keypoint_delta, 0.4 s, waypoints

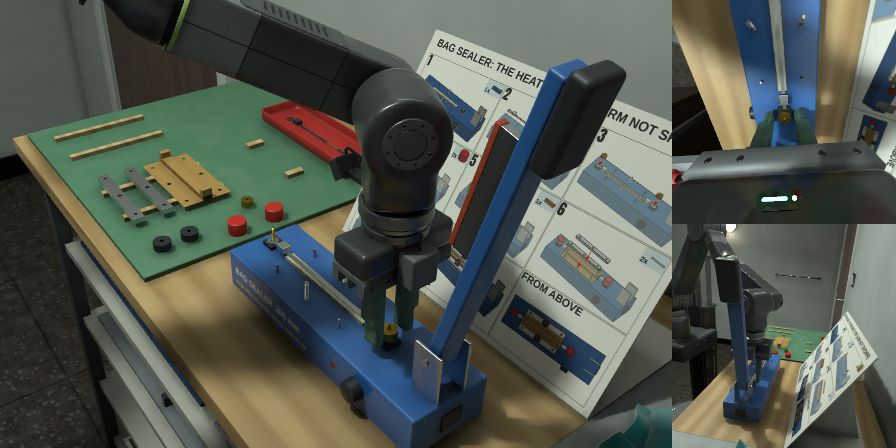R 58 490 551, 0 100 0, 80 0 60, 29. Base. Camera 571, 0 55 83, 100 -1 0

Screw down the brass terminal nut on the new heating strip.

R499499500538501481467501520 B500500500
